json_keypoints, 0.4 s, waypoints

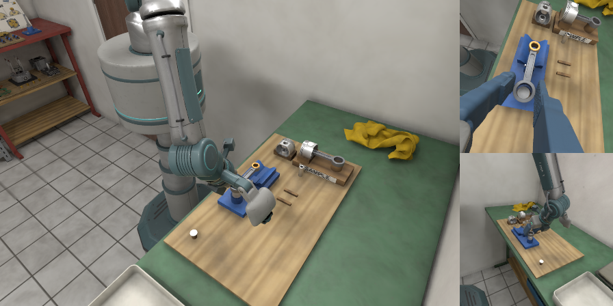R 512 -222 95, 8 59 -80, 99 -11 2, 37. Camera 802 -681 675, -44 62 -65, 83 55 -4
{"arm": {"points": [501.8, -292.3, 192.0, 483.3, -218.4, 95.0, 539.8, -224.9, 95.9]}}

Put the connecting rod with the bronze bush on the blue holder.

{"arm": {"points": [502.8, -292.1, 186.3, 487.8, -219.5, 89.1, 534.8, -224.8, 89.3]}}
